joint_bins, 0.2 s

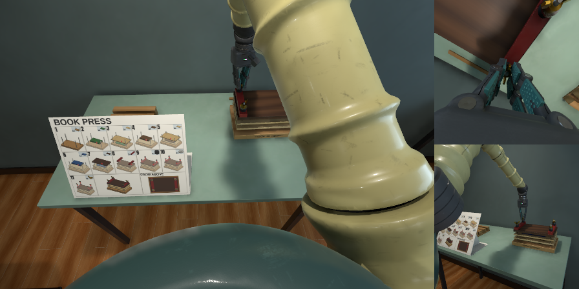R joints 129 -10 -21 88 31 -48 148, 833 -302 191, 0 0 -100, -8 100 0, 14. Torso joints 682. Head -14 52. Camera 123 -19 723, 60 -15 -78, -25 -97 0

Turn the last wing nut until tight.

129 128 128 129 129 130 128 123 128 128 128
